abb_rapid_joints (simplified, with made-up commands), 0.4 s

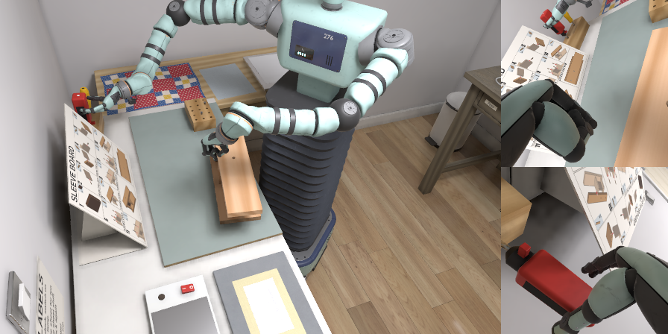R joints 36 81 -71 79 -40 -47 81, 540 -616 1049, 58 -81 -10, 81 58 4, 74, tips 13 -5 105, 17 80 107, 3 83 105. L joints 75 11 -52 55 102 -82 -7, 527 -93 1063, -2 8 -100, -17 98 9, 0, tips 18 -37 68, 15 -40 105, 5 -37 62. Torso joints 372. Base. Camera 1215 397 1867, -63 -34 -70, -52 86 5
T_ROB_R: MoveAbsJ [36.4,80.9,-71.5,79.1,-39.8,-47.1,80.7], v10, fine, tool0;
T_ROB_R: g_MoveTo 73.9;
T_ROB_R: Set_thumb [12.7,-4.6,104.9];
T_ROB_R: Set_index [17.3,80.2,106.8];
T_ROB_R: Set_middle [3.4,83.5,105.4];
T_ROB_L: MoveAbsJ [75.1,10.7,-51.7,54.8,102.2,-81.7,-7.2], v10, fine, tool0;
T_ROB_L: g_MoveTo 0.0;
T_ROB_L: Set_thumb [17.8,-36.8,67.8];
T_ROB_L: Set_index [14.8,-39.9,104.5];
T_ROB_L: Set_middle [5.2,-36.9,62.2];
Set_torso [371.7];
Set_base [0.0,0.0,0.0];

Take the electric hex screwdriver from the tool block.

T_ROB_R: MoveAbsJ [38.1,77.3,-71.4,69.6,-46.7,-41.9,85.5], v100, fine, tool0;
T_ROB_R: g_MoveTo 74.1;
T_ROB_R: Set_thumb [12.9,-4.9,104.9];
T_ROB_R: Set_index [17.5,83.7,105.5];
T_ROB_R: Set_middle [3.3,83.7,105.4];
T_ROB_L: MoveAbsJ [75.1,10.7,-51.7,54.9,102.2,-81.7,-7.1], v10, fine, tool0;
T_ROB_L: Set_thumb [17.7,-37.0,67.8];
T_ROB_L: Set_index [14.9,-39.4,104.6];
T_ROB_L: Set_middle [5.2,-36.9,62.1];
Set_base [0.0,-0.1,0.0];
